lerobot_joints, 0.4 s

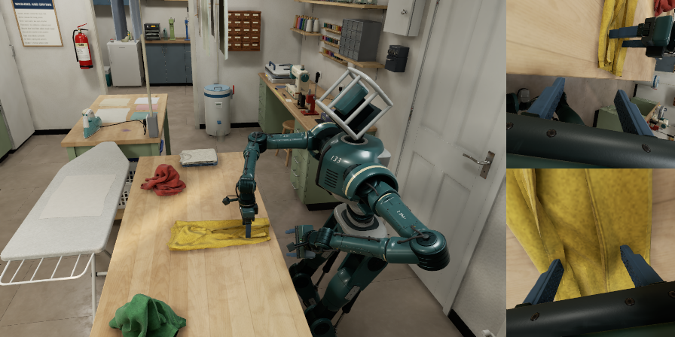R joints 87 15 -101 90 87 -78 76, 445 -9 901, 0 0 -100, 0 -100 0, 80. L joints 45 95 -72 140 105 -24 29, 315 188 968, 32 -72 -62, -7 -67 74, 70. Torso joints 417. Base. Camera 639 1154 1790, -16 -88 -46, -99 17 2
{"right_j1.pos": 87.0, "right_j2.pos": 14.5, "right_j3.pos": -101.0, "right_j4.pos": 89.8, "right_j5.pos": 87.1, "right_j6.pos": -78.5, "right_j7.pos": 75.7, "right_grip.pos": 73, "left_j1.pos": 45.3, "left_j2.pos": 94.5, "left_j3.pos": -71.8, "left_j4.pos": 140.2, "left_j5.pos": 104.6, "left_j6.pos": -23.6, "left_j7.pos": 28.9, "left_grip.pos": 64, "t1.pos": 416.6, "forward.pos": 0.0, "left.pos": 0.0, "turn_left.pos": 0.0}

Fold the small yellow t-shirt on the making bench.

{"right_j1.pos": 86.8, "right_j2.pos": 14.9, "right_j3.pos": -101.3, "right_j4.pos": 92.2, "right_j5.pos": 86.4, "right_j6.pos": -78.4, "right_j7.pos": 77.8, "right_grip.pos": 73, "left_j1.pos": 45.3, "left_j2.pos": 94.5, "left_j3.pos": -71.8, "left_j4.pos": 140.2, "left_j5.pos": 104.6, "left_j6.pos": -23.6, "left_j7.pos": 28.9, "left_grip.pos": 64, "t1.pos": 416.6, "forward.pos": 0.0, "left.pos": 0.2, "turn_left.pos": 0.0}
